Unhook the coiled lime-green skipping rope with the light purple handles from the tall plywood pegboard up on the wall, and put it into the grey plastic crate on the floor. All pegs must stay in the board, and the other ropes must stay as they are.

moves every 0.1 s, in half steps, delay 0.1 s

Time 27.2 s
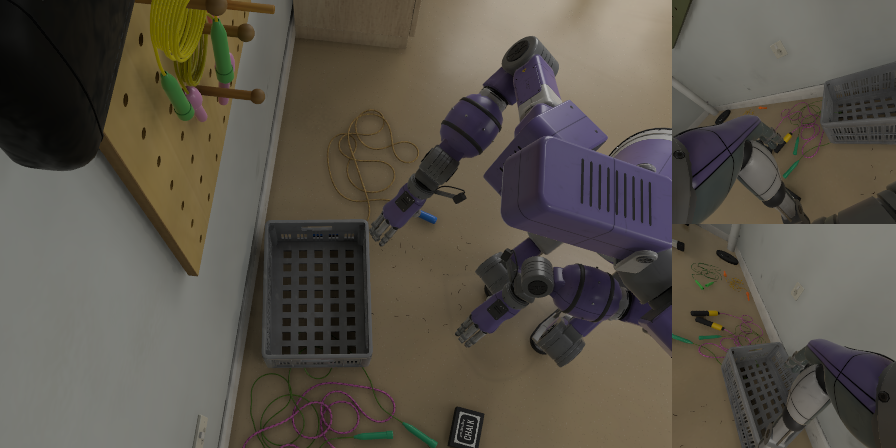C569 R553893400500600500421500439096t515488623i521606624m504606625r487607622e619817466 L599905345500600500579500561096t515512623i521394624m504394625r487393622e690856333

hold
R493496496502500504500t500506501i500494501m500494500r500494500
R485488490506500509500t500511501i500489501m500488500r500488500
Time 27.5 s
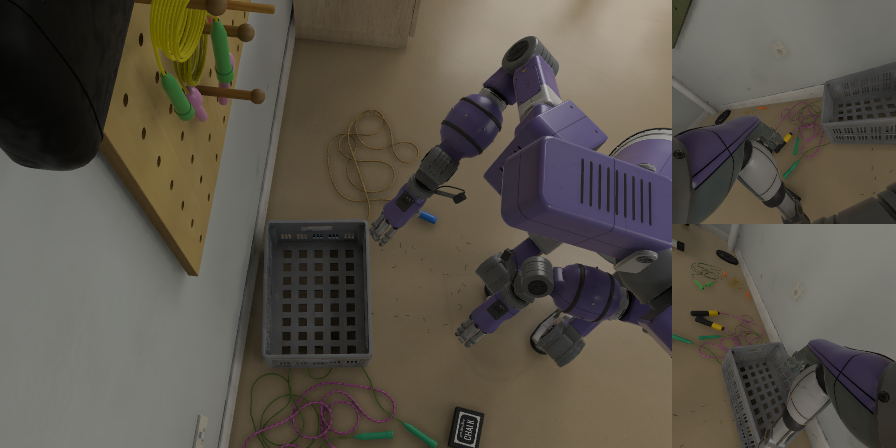C569 R552892400500600500421500439096t515488623i521605624m504606625r487606622e619817466 L599905345500600500579500561096t515512623i521394624m504394625r487393622e690856333

R471478482511500512500t500511501i500488501m500488500r500488500
R458470476515498517500t500512500i500488500m500488500r500488500
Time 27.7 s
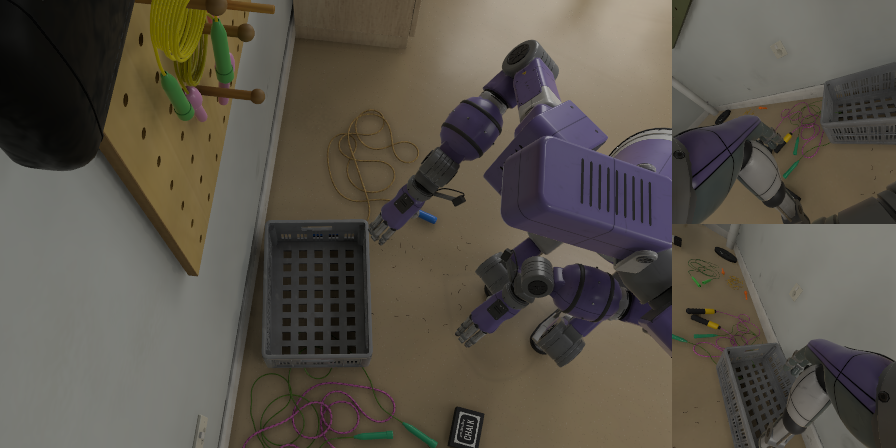C569 R550891399496600503421499439085t515496624i521596626m504597625r488597622e620818465 L599905345500600500579500561096t515512623i521394624m504394625r487393622e690856333

R450462471520498522500t500512500i500489500m500488500r500488500
R446452466524498526500t500512500i500490500m500488500r500488500
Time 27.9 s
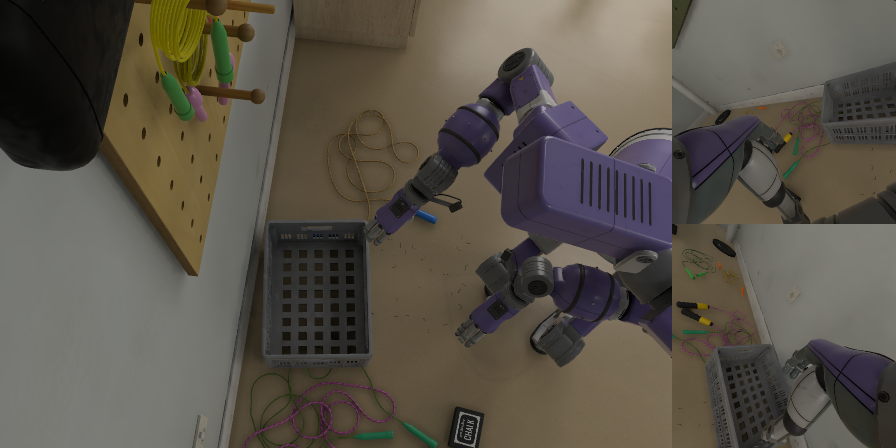C569 R545887397489599510421497438071t515503624i521589626m504590625r488590622e618823463 L599905345500600500579500561096t515512623i521394624m504394625r487393622e690856333

R441444463525498528500t500512500i500489500m500488500r500488500
R438444464525498528500t500506500i500494500m500493500r500495500
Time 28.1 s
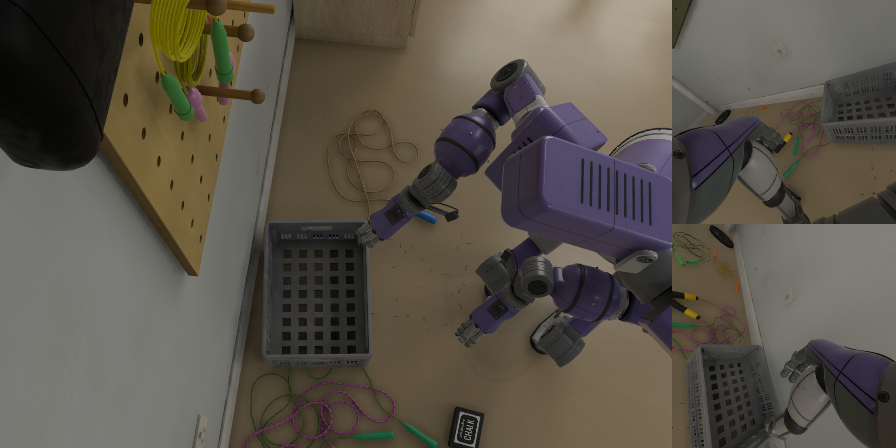C569 R538882393479596519422495437057t515511624i521583626m504582625r488582622e615828459 L599905345500600500579500561096t515512623i521394624m504394625r487393622e690856333

R440442465525498528500t500509499i500495499m500498499r500495500
R442434461528498527500t500499500i500497500m500498500
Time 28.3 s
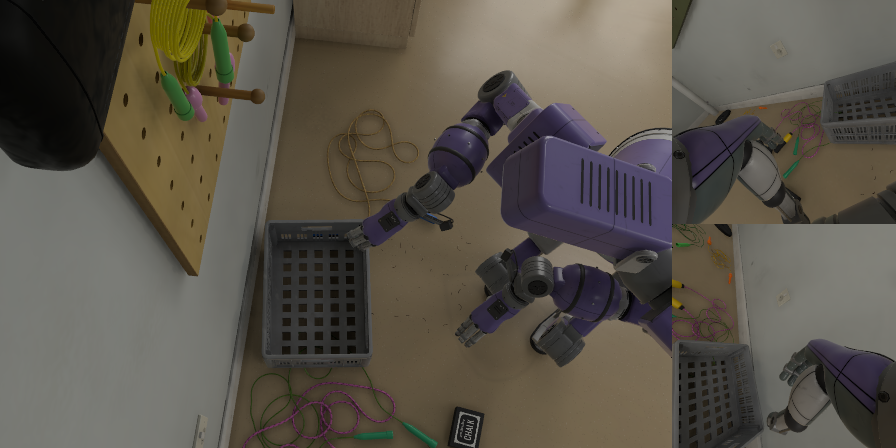C569 R531875390469591527423493436047t515515624i521578626m504577625r488578622e609833455 L599905345500600500579500561096t515512623i521394624m504394625r487393622e690856334

R445430463526498526500t500503500i500497500m500497500r500497500
R445422463526496526500t501510499i500494500m500496500
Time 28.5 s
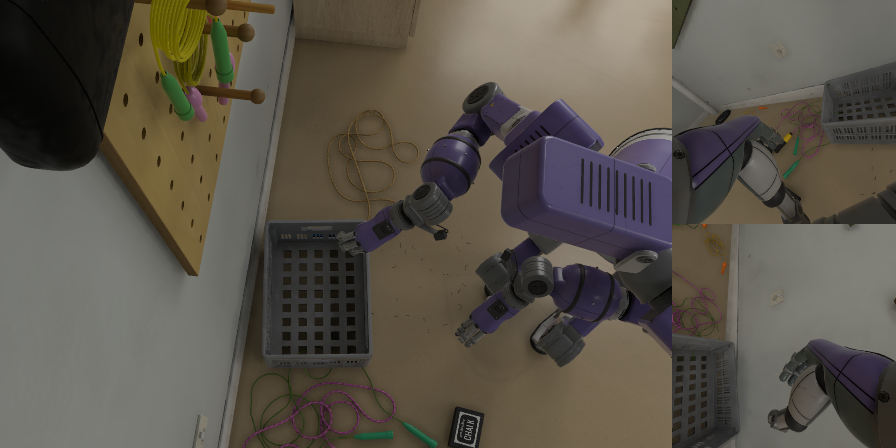C569 R525868386460584536424492435044t515517624i521576625m504577625r488576622e600838451 L599905345500600500579500561096t515512623i521394624m504394625r487393622e690856334

R448418466527496524500t502525494i500486497m500493498
R454414469527496521500t500502500i500498500m500499500
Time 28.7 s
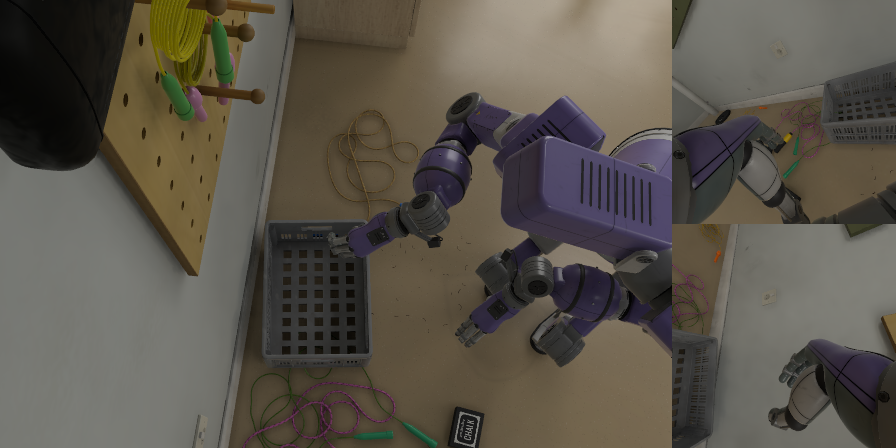C569 R519859382452576543426491433034t516524624i521572625m504574625r488575622e591840446 L599905345500600500579500561096t515512623i521394624m504394625r487393622e690856334

R454410471525494520500t499491502i500505501
R455406474525494520500m500503501
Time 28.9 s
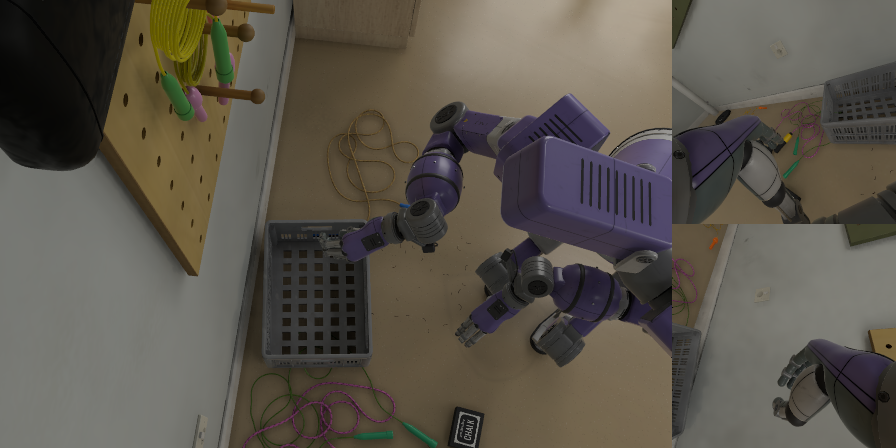C569 R512846379444565551428492431031t515526624i521570625m504573625r488575622e577840438 L599905345500600500579500561096t515512623i521394624m504394625r487393622e690856334

R460406477523494519500
R466402479522492518500
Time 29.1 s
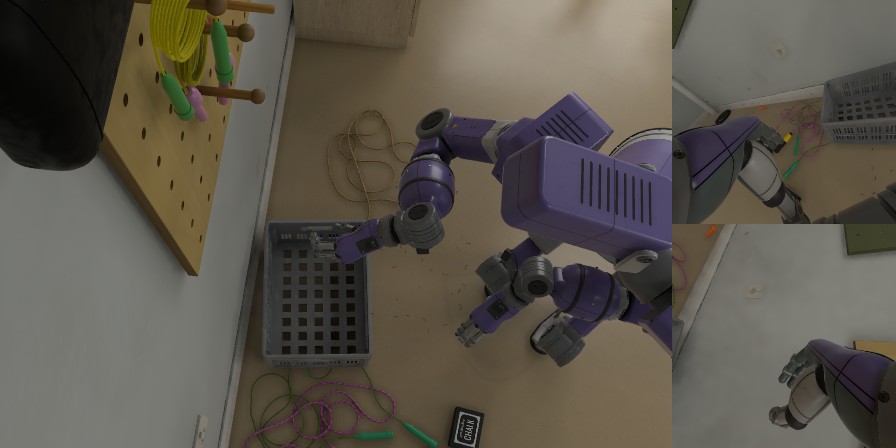C569 R508838377440558554430493429038t515521625i521573626m504574625r488575622e573840435 L599905345500600500579500561096t515512623i521394624m504394625r487393622e690856334

R473404483520490517500
R478402486520490517500
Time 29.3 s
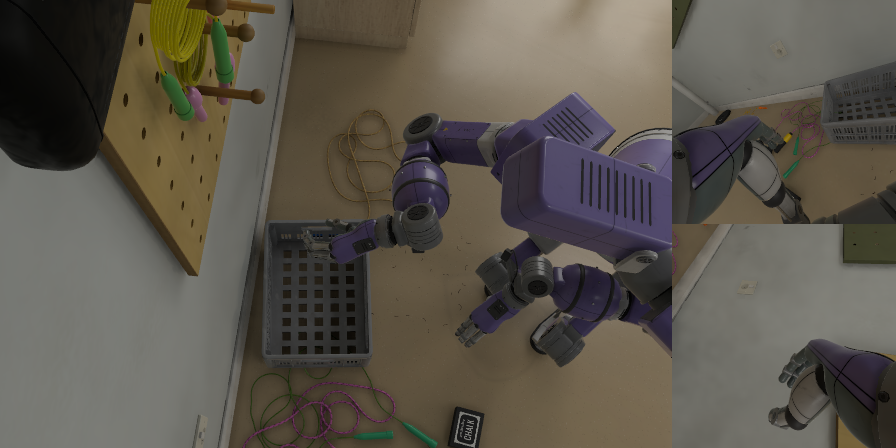C569 R505827375434550557432494426039t515520625i521574626m504574625r488575622e565837431 L599905345500600500579500561096t515512623i521394624m504394625r487393622e690856334

R479402489520490517500
R479402489520490517500e448454482
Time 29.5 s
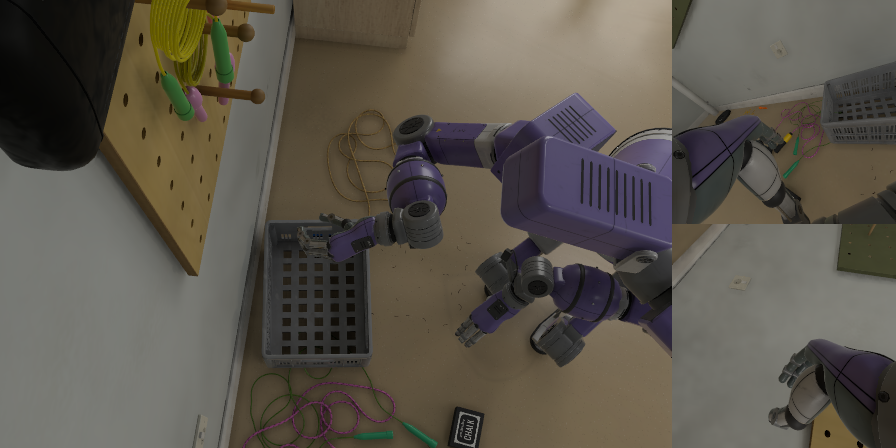C569 R502816373429541558435496424039t515520625i521574626m504574625r488575622e559833428 L599905345500600500579500561096t515512623i521394624m504394625r487393622e690856334

R479398492520488517500e452448486
R482396496518488516500e457448490
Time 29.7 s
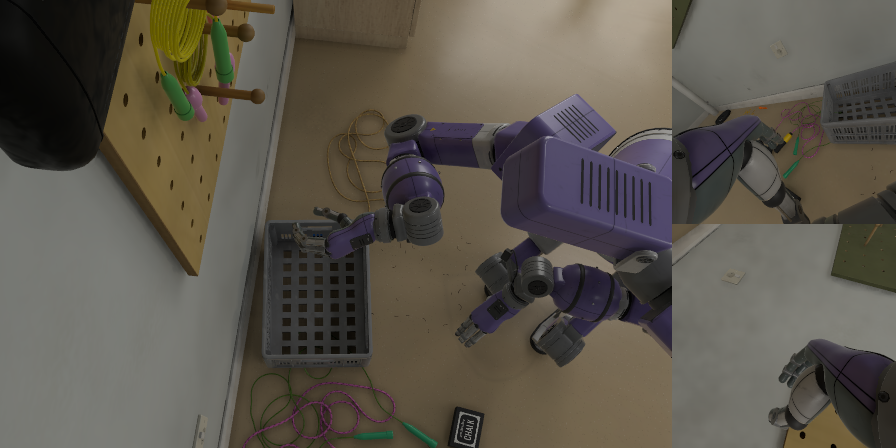C569 R500805372425532558439498421039t515520625i521574626m504574625r488575622e554829426 L599905345500600500579500561096t515512623i521394624m504394625r487393622e690856334

R484396499517486515500
R486396500518486516500
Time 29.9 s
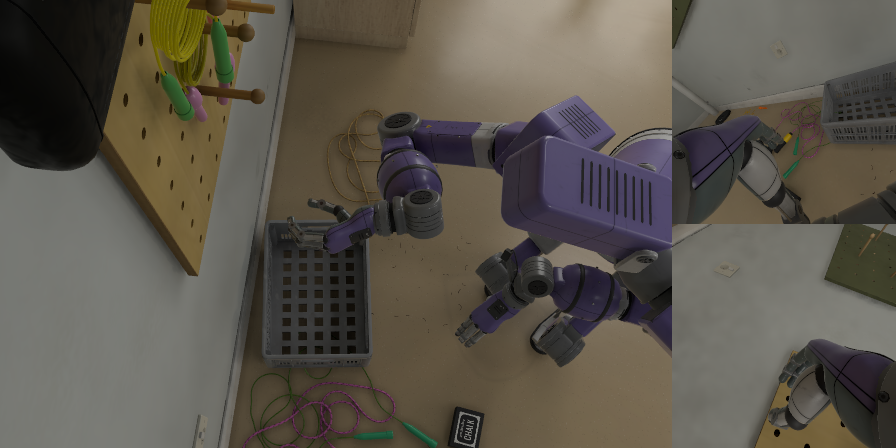C569 R498794372421524556442500418039t515520625i521574626m504574625r488575622e549823425 L599905345500600500579500561096t515512623i521394624m504394625r487393622e690856333

R487394501517484518500
R490396501517482518500
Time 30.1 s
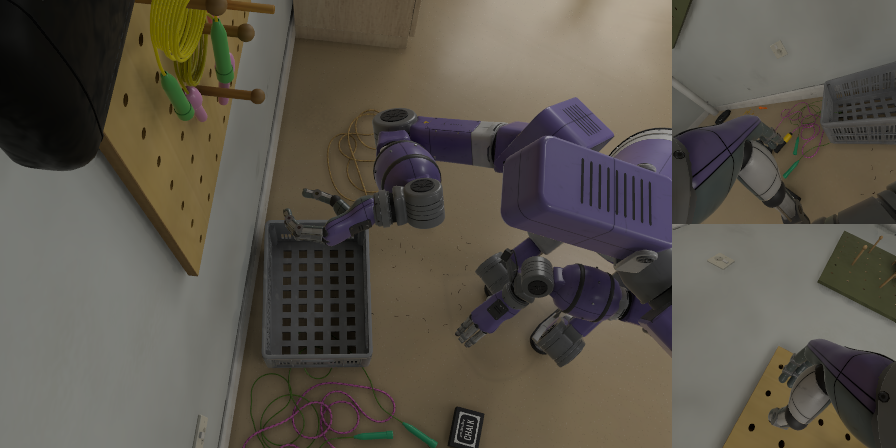C569 R496782372416515553447502415039t515520625i521574626m504574625r488575622e545817424 L599905345500600500579500561096t515512623i521394624m504394625r487393622e690856333

R493398503517482518500
R494398506515482517500
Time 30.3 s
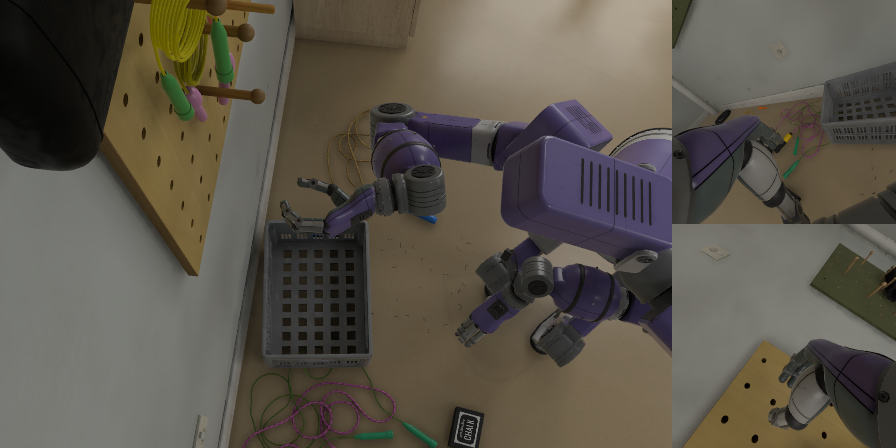C569 R495768372412504547454505412039t515520625i521574626m504574625r488575622e542809425 L599905345500600500579500561096t515512623i521394624m504394625r487393622e690856333

R496396510517482515500
R500396514518482516500
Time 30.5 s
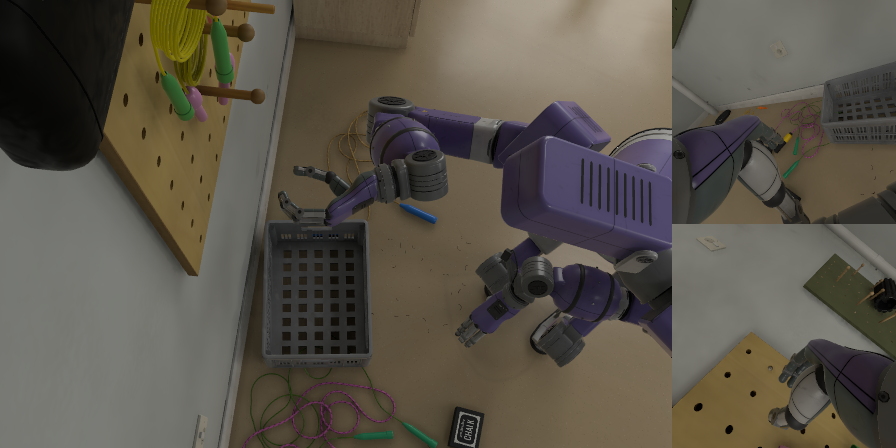C569 R494759372409499542458507410039t515520625i521574626m504574625r488575622e541806426 L599905345500600500579500561096t515512623i521394624m504394625r487393622e690856333

R499396516517480518500
R495398516517480518500
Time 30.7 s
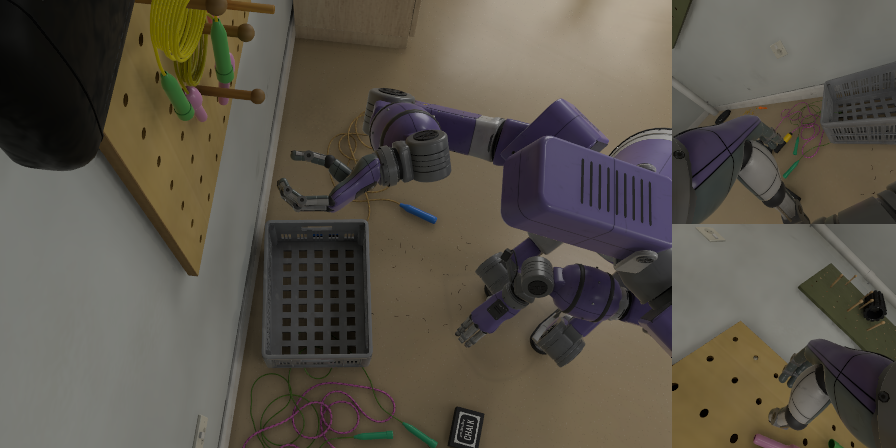C569 R494745374407488534465512407039t515520625i521574626m504574625r488575622e539798428 L599905345500600500579500561096t515512623i521394624m504394625r487393622e690856333

R494396517517480518500
R497400517517480518500
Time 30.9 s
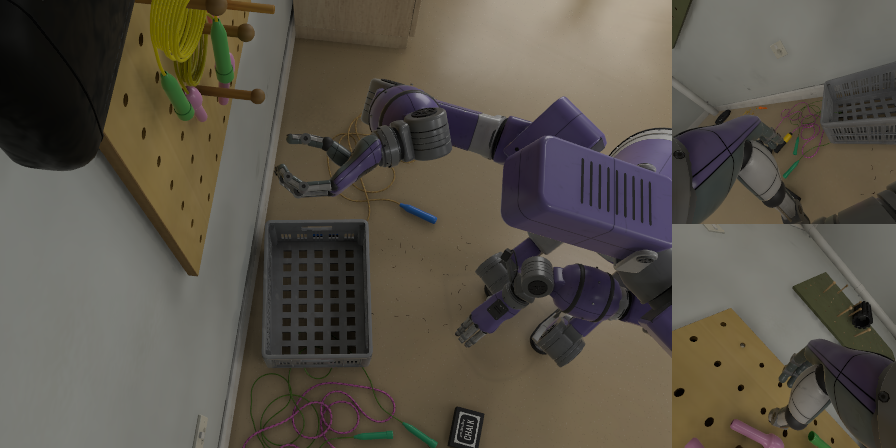C569 R493736375406482528470516406039t515520625i521574626m504574625r488575622e539795429 L599905345500600500579500561096t515512623i521394624m504394625r487393622e690856333

R498402518518480521500
R498400522518480523500
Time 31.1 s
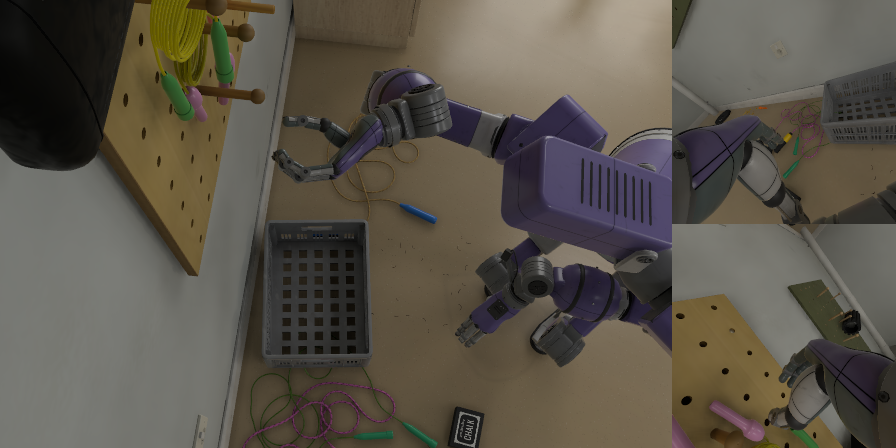C569 R493725376405474519476520405039t515520625i521574626m504574625r488575622e539790430 L599905345500600500579500561096t515512623i521394624m504394625r487393622e690856333

R498408522518480521500
R498414522514482518500
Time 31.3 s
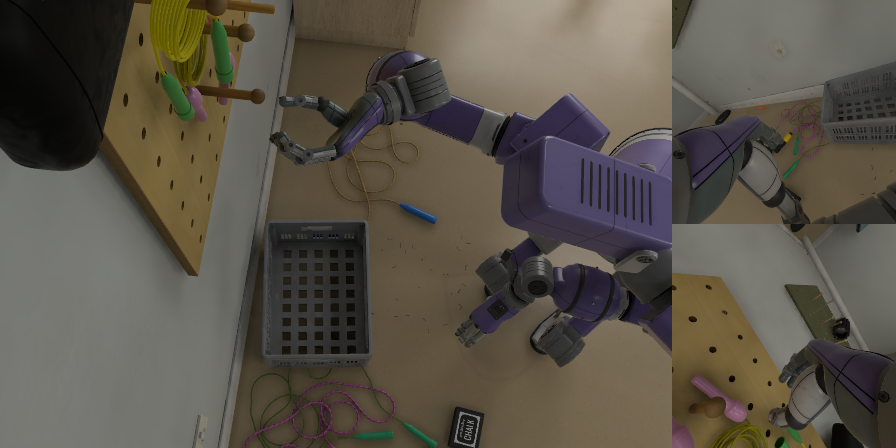C569 R493714379407466510481524405039t515520625i521574626m504574625r488575622e539786431 L599905345500600500579500561096t515512623i521394624m504394625r487393622e690856333

R498432518511486516500
R498452511509490512500
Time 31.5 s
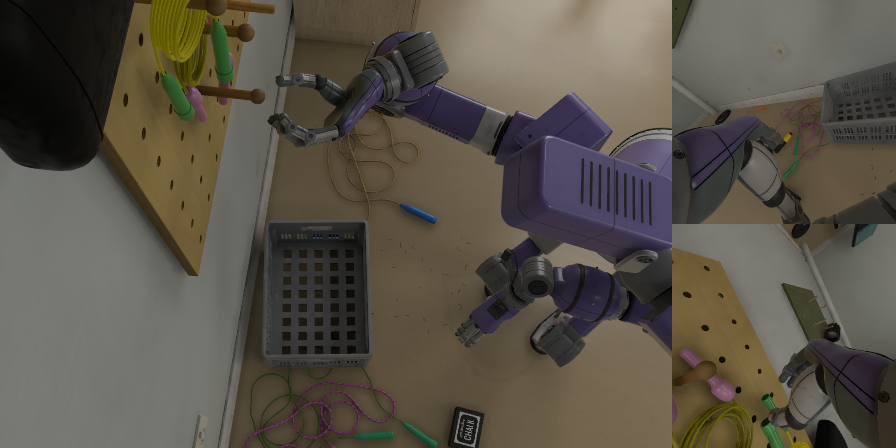C569 R493703381409458501486529405039t515520625i521574626m504574625r488575622e539780430 L599905345500600500579500561096t515512623i521394624m504394625r487393622e690856333

R499472506505494508500
R499490502502496504500
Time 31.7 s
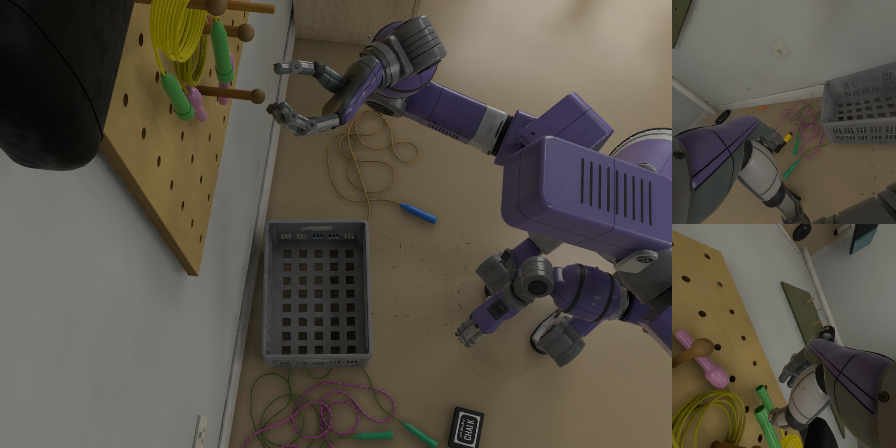C569 R493700381410456498487530406039t515520625i521574626m504574625r488575622e539779430 L599905345500600500579500561096t515512623i521394624m504394625r487393622e690856333

hold
hold
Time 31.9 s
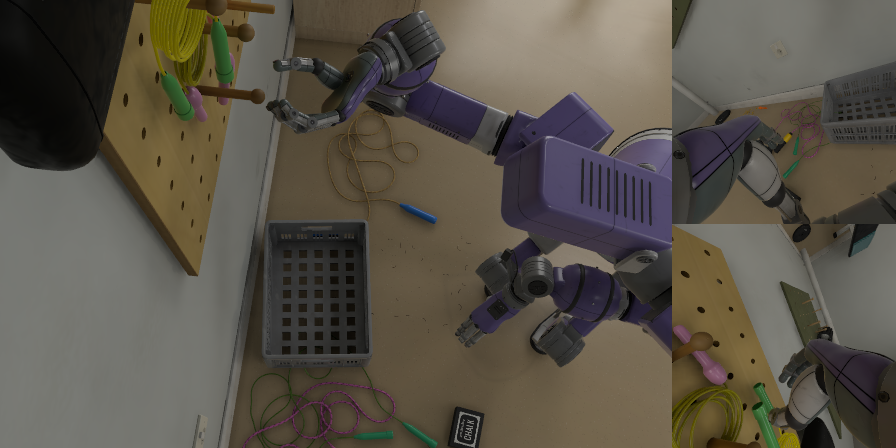C569 R493699382411455497488531406039t515520625i521574626m504574625r488575622e538778430 L599905345500600500579500561096t515512623i521394624m504394625r487393622e690856333

R497500501
R485500502496502495500
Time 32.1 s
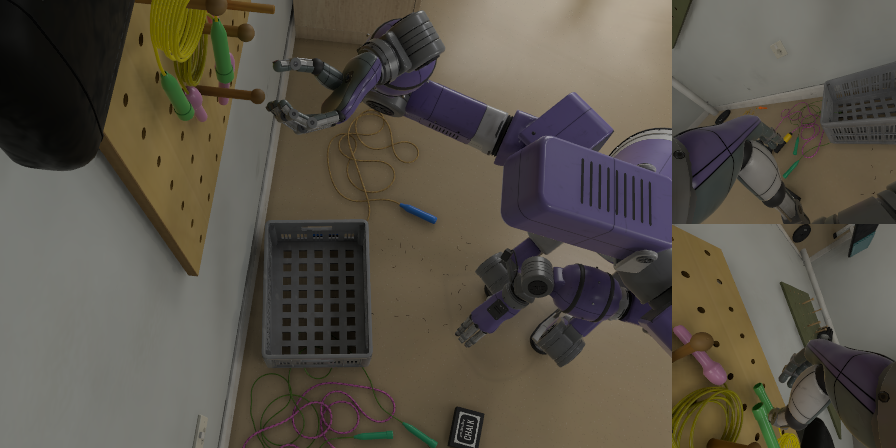C569 R493699382411455497488531406039t515520625i521574626m504574625r488575622e539779430 L599905345500600500579500561096t515512623i521394624m504394625r487393622e690856333

R466500505491504492500
R449498506487504487500
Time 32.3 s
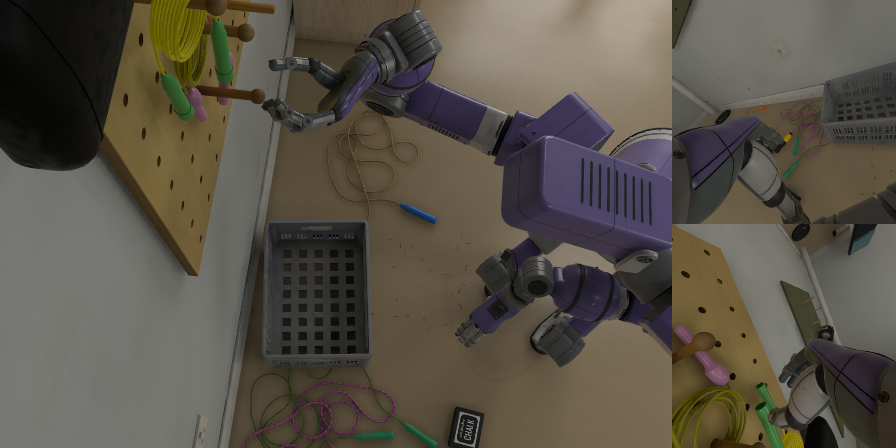C569 R490699382410457498488529405039t515520625i521574626m504574625r488575622e538778429 L599905345500600500579500561096t515512623i521394624m504394625r487393622e690856333

R436498507483504485500
R429500508483506485500
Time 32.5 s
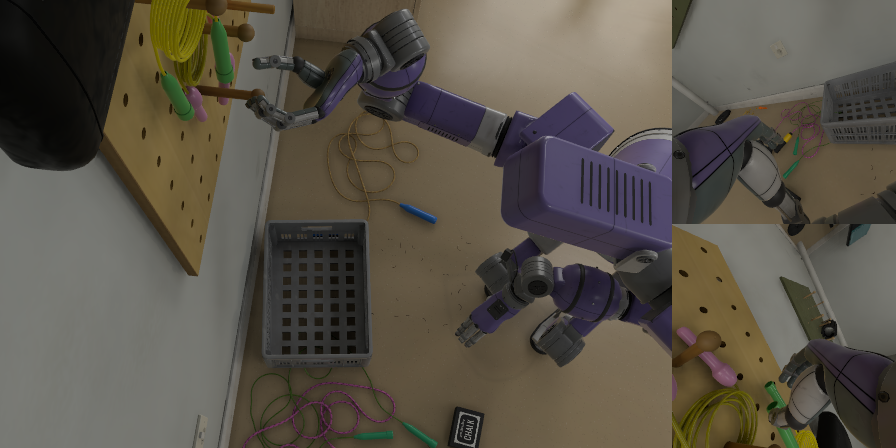C569 R484699383408462502488525404039t515520625i521574626m504574625r488575622e537778427 L599905345500600500579500561096t515512623i521394624m504394625r487393622e690856333

R424502509487506487500
R429498512493502493500
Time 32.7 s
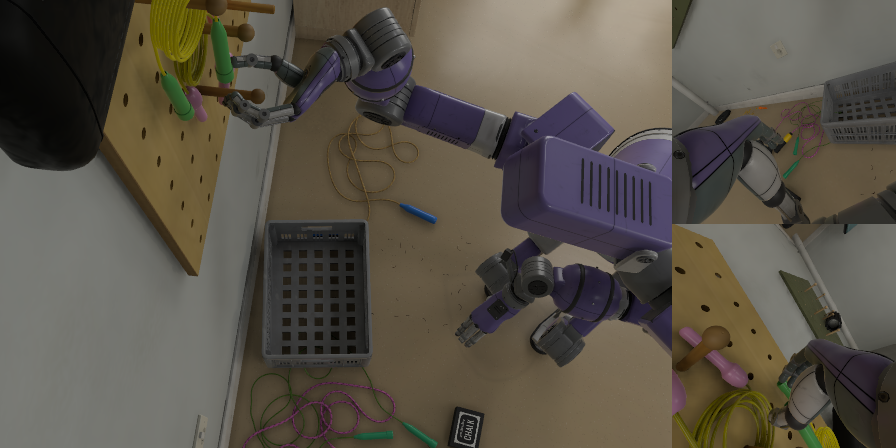C569 R476700384406467506487520403039t515520625i521574626m504574625r488575622e536777424 L599905345500600500579500561096t515512623i521394624m504394625r487393622e690856333

R435500509497500498500
R446498507
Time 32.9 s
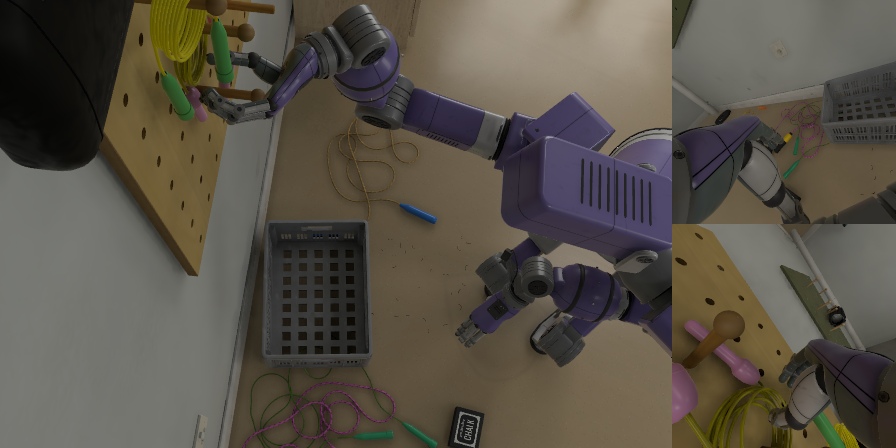C569 R468699385405470507487518402039t515520625i521574626m504574625r488575622e535776421 L599905345500600500579500561096t515512623i521394624m504394625r487393622e690856333

R459498505
R481498504
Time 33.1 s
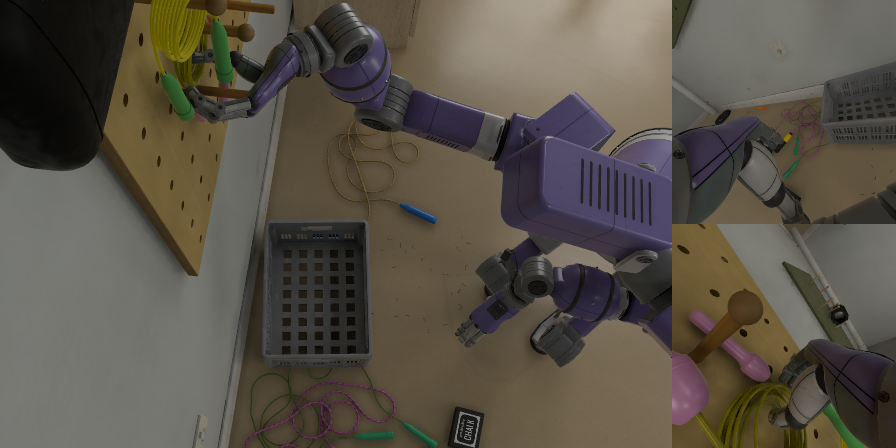C569 R463699386405470507487518402039t515520625i521574626m504574625r488575622e535775419 L599905345500600500579500561096t515512623i521394624m504394625r487393622e690856333

R494500501
hold
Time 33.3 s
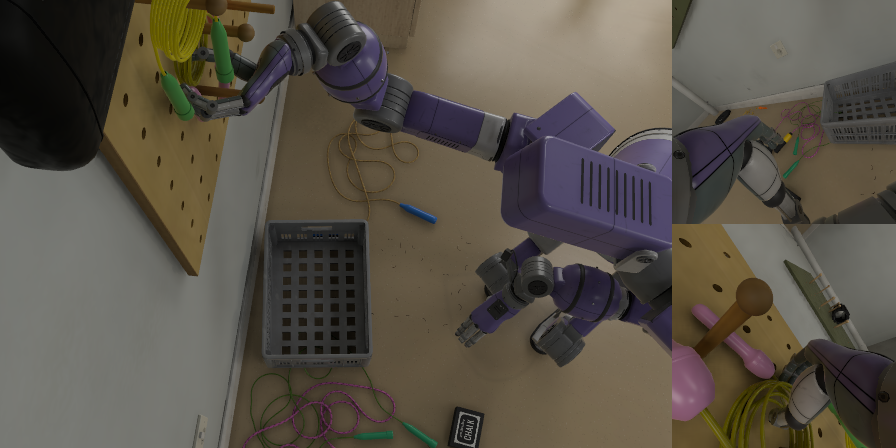C569 R461699386405469507487517402039t515520625i521574626m504574625r488575622e535774418 L599905345500600500579500561096t515512623i521394624m504394625r487393622e690856333

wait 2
R497500501
R492502502
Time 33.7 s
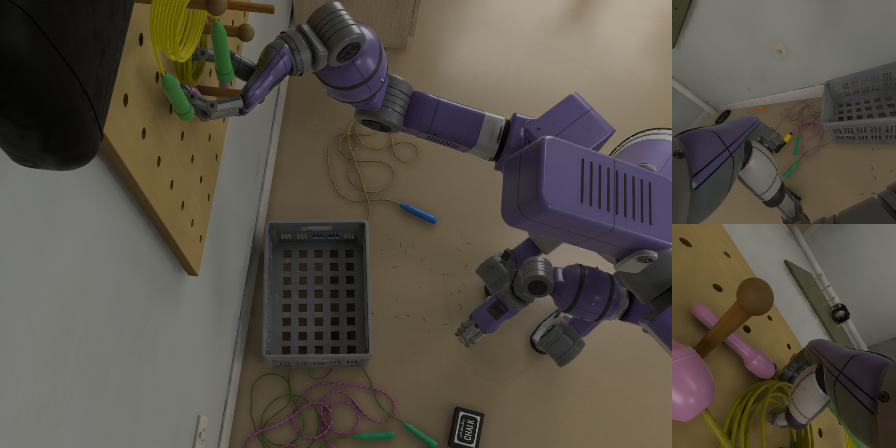C569 R461699386405469507487517402039t515520625i521574626m504574625r488575622e535774418 L599905345500600500579500561096t515512623i521394624m504394625r487393622e690856333

R490502501
R490500501
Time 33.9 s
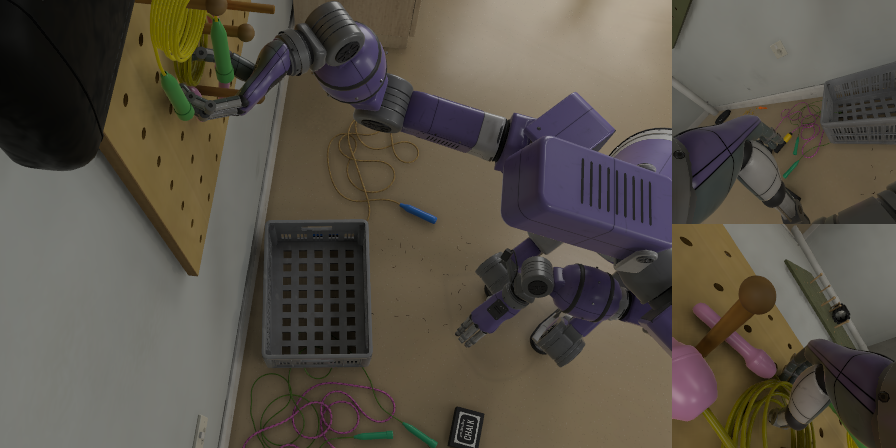C569 R460699386405470507487517402039t515520625i521573625m504574625r488575622e534774418 L599905345500600500579500561096t515512623i521394624m504394625r487393622e690856333

R500500500i500501500
hold
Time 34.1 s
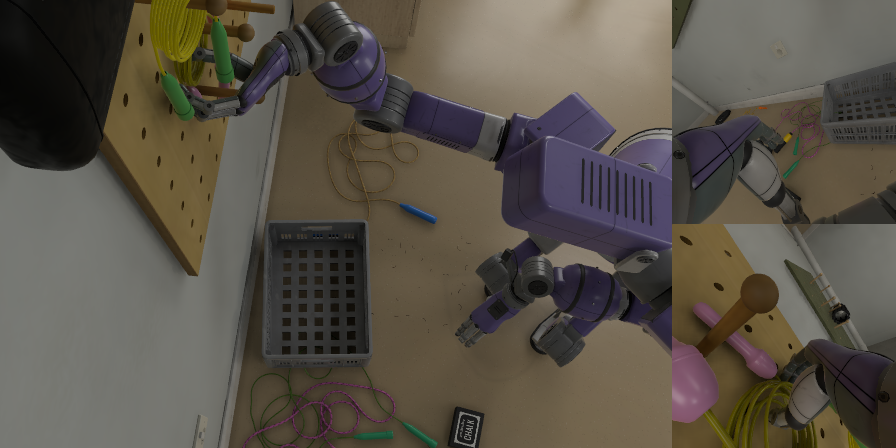C569 R460699386405470507488517402039t515520625i521573625m504574625r488575622e534774418 L599905345500600500579500561096t515512623i521394624m504394625r487393622e690856333

hold
hold
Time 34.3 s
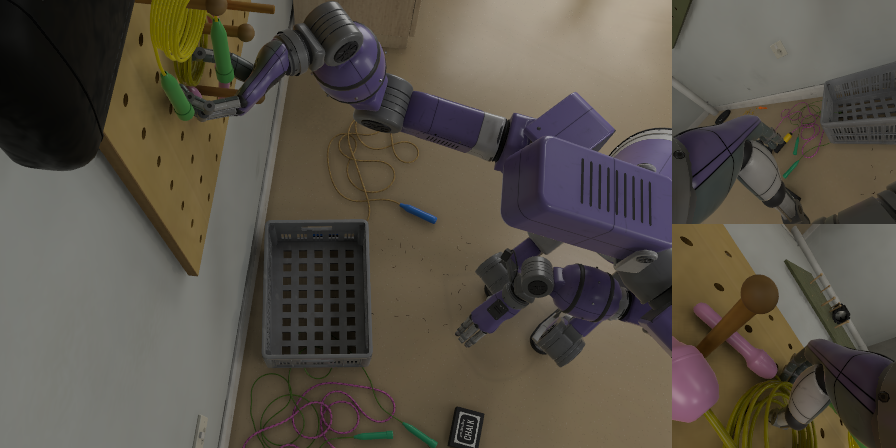C569 R460699386405470507487517402039t515520625i521574625m504574625r488575622e534774418 L599905345500600500579500561096t515512623i521394624m504394625r487393622e690856333

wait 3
R502500501t500504500i500497500m500498500r500497500
Rt500506500i500495500m500495500r500495500
Rt500506500i500495500r500495500
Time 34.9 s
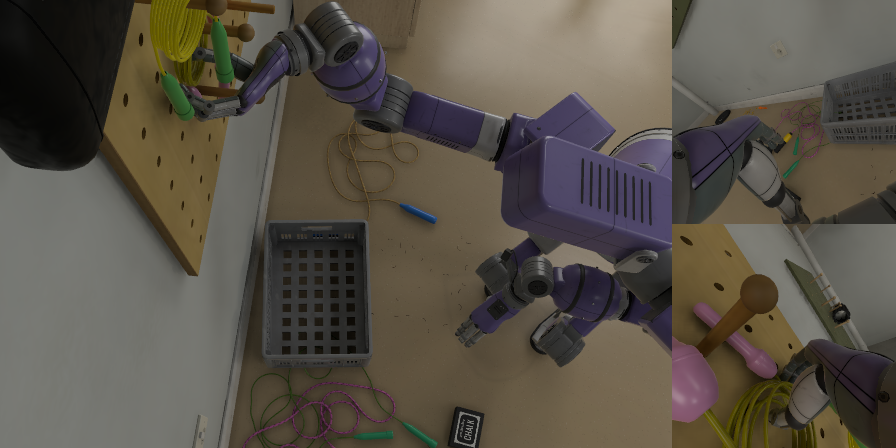C569 R460699386405469507487517402038t515520625i521573625m504574625r488574622e535774418 L599905345500600500579500561096t515512623i521394624m504394625r487393622e690856333

Rt500505500i500495500m500495500r500495500
Rt500505500i500495500m500495500r500495500
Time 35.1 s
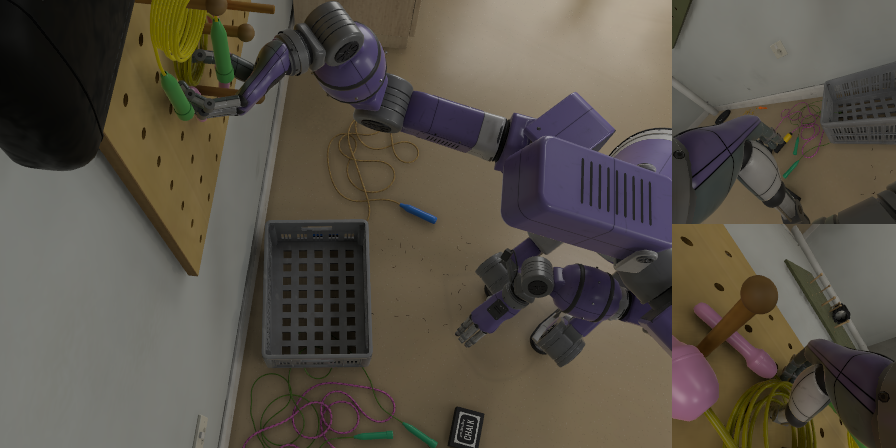C569 R460699386405469507487517402030t515525625i521569625m504570625r488571622e535774418 L599905345500600500579500561096t515512623i521394624m504394625r487393622e690856333

Rt500505500i500495500m500495500r500495500
Rt500505500i500495500m500495500r500495500
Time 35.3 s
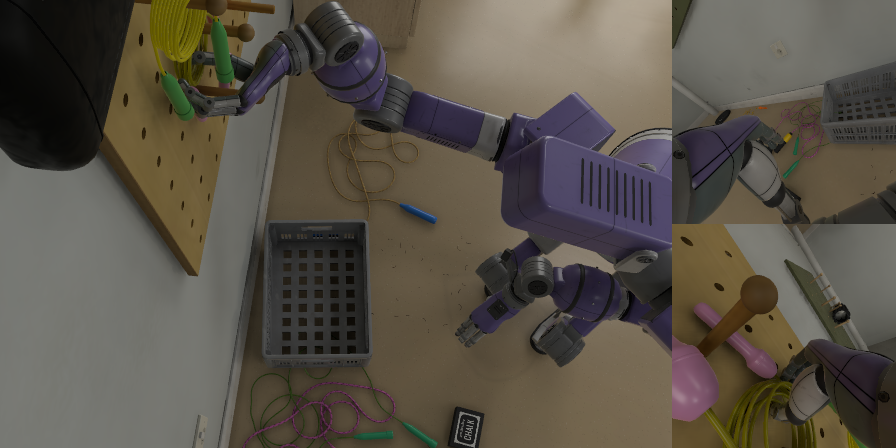C569 R460699386405469507487517402022t515528625i521566625m504566625r488567622e535774418 L599905345500600500579500561096t515512623i521394624m504394625r487393622e690856333

Rt500505500i500495500m500495500r500495500
Rt500505500i500495500m500495500r500495500
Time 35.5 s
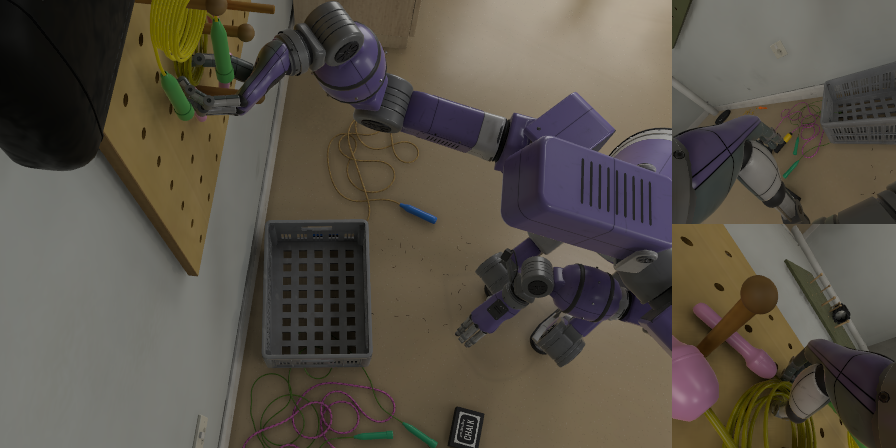C569 R460699386405469507487517402018t515531625i521563625m504564625r488564622e535774418 L599905345500600500579500561096t515512623i521394624m504394625r487393622e690856333

Rt500505500i500494500m500495500r500494500
Rt500506500i500494500m500495500r500494500
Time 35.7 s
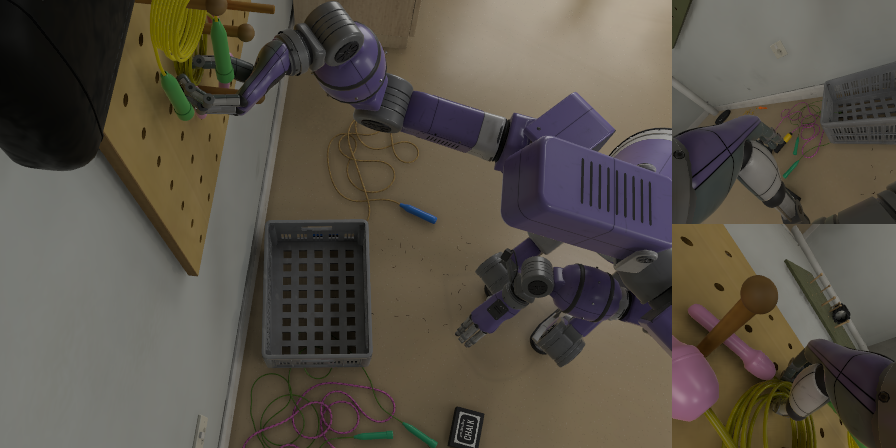C569 R460699386405469507487517402011t515534625i521560626m504560625r488560622e535774418 L599905345500600500579500561096t515512623i521394624m504394625r487393622e690856333

Rt500506499i500494499m500495500r500494500
Rt500507499i500493499m500495500r500494500
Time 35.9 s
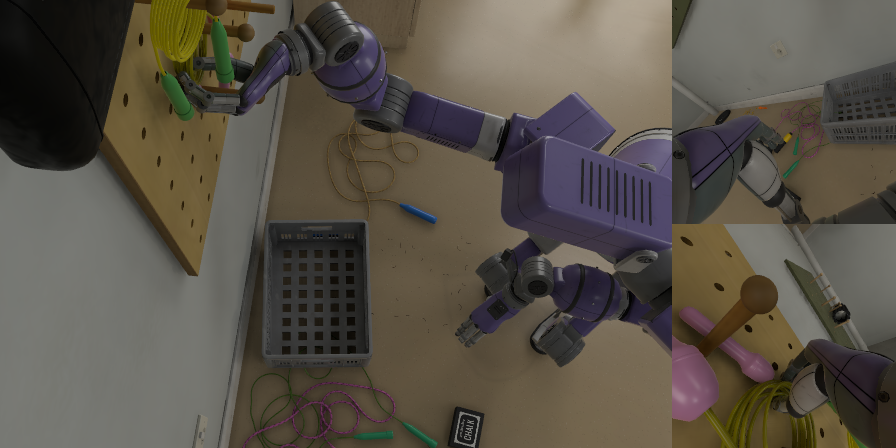C569 R460699386405469507487517402006t515536625i521557626m504557625r488556622e535774418 L599905345500600500579500561096t515512623i521394624m504394625r487393622e690856333

Rt500508499i500493499m500495500r500494500
Rt500508499i500493499m500495500r500494500
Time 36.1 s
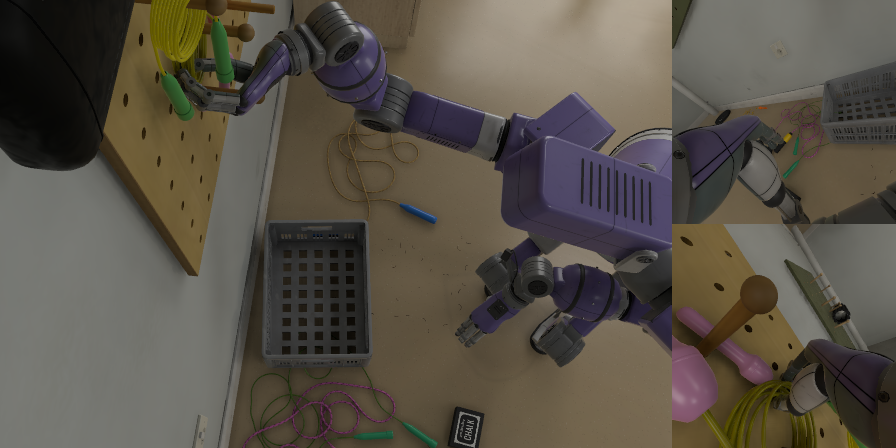C569 R460699386405469507487517402004t515537625i521556626m504555625r488554622e535774418 L599905345500600500579500561096t515512623i521394624m504394625r487393622e690856333

Rt500503499i500498499m500494500r500495499
Rm500494499
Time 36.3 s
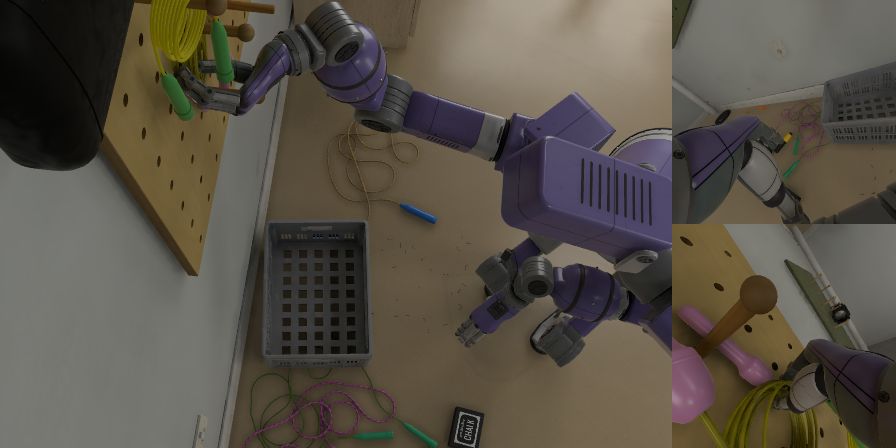C569 R460699386405469507487517402002t515537626i522555627m504553626r487550622e535774418 L599905345500600500579500561096t515512623i521394624m504394625r487393622e690856333

Rt501519494i499489496m500496497
Rt503529489i498483494m501495496r500499500
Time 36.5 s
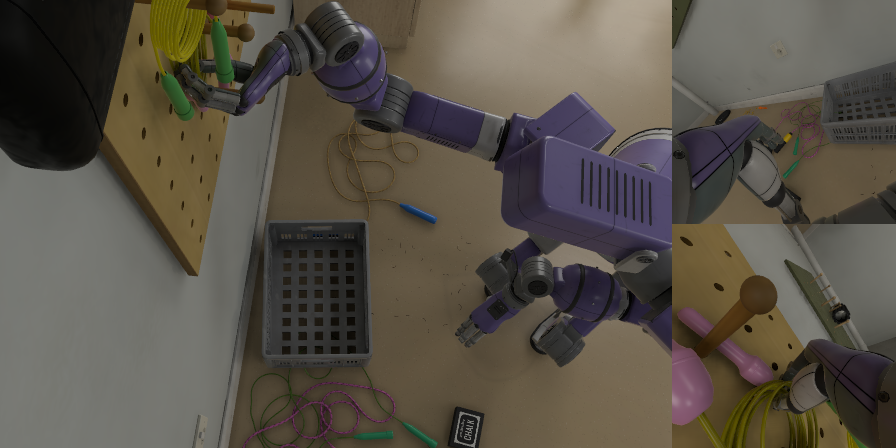C569 R460699386405469507487517402002t515535626i522555626m504550626r487548622e535774418 L599905345500600500579500561096t515512623i521394624m504394625r487393622e690856333

Rt503533486i498481492m501493495
Rt504532485i498482492
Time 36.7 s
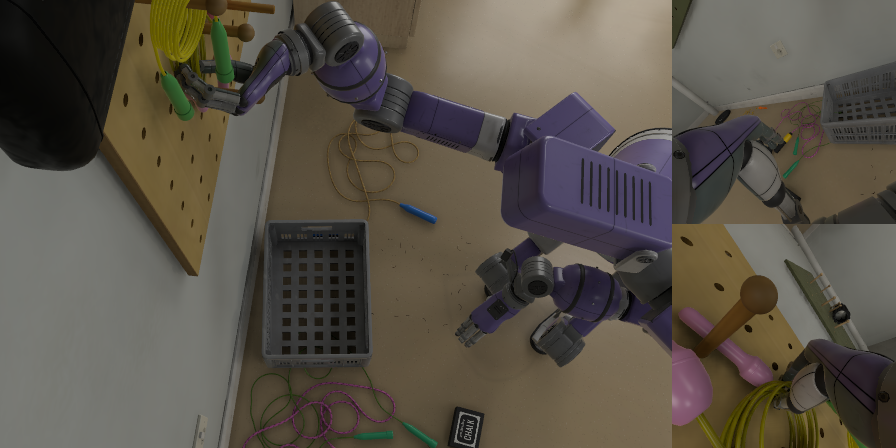C569 R460699386405469507487517402000t515538626i521553626m504551626r487548622e535774418 L599905345500600500579500561096t515512623i521394624m504394625r487393622e690856333

Rt504532485i499482492
Rt504533485
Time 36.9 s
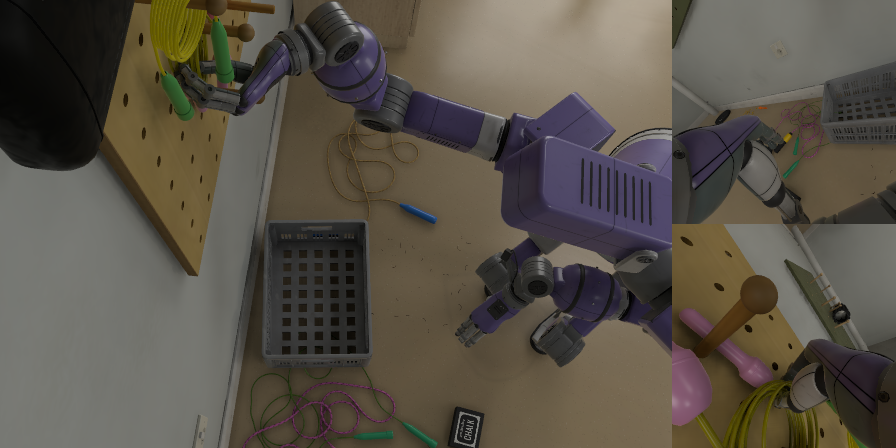C569 R460699386405469507487517402000t515539625i521552626m504551626r487548622e535774418 L599905345500600500579500561096t515512623i521394624m504394625r487393622e690856333

Rt504533484
R503502499t504534483i497481491m501491495
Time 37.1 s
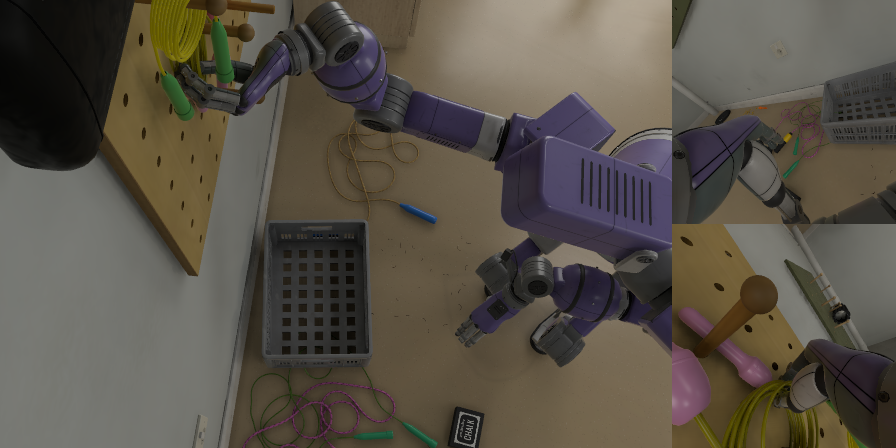C569 R460699386405469507487517402000t515539625i522552626m504551626r487548622e535774418 L599905345500600500579500561096t515512623i521394624m504394625r487393622e690856333

R512504500506502499500t504535483
R517506503511502497500i497480491
